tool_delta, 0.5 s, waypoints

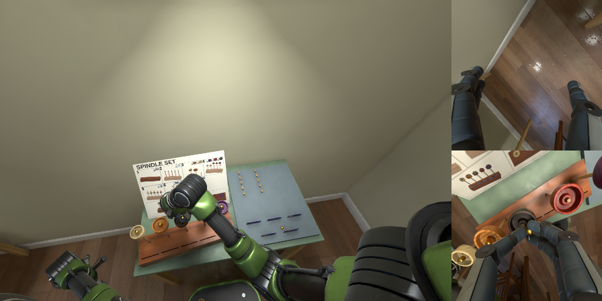R -169 679 260, 0 100 0, 99 0 -16, 0, tips 0 -9 145, 12 10 146, -12 7 146. L -594 976 124, -33 91 25, 67 42 -61, 126, tips 0 75 145, 12 -74 147, -12 -74 147. Base. Head -9 49. Camera 1716, 0 75 66, 100 0 0

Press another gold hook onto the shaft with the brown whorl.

R502489508500500500499t500503499i500497499m500498499 L500500500500500500500 B500500500
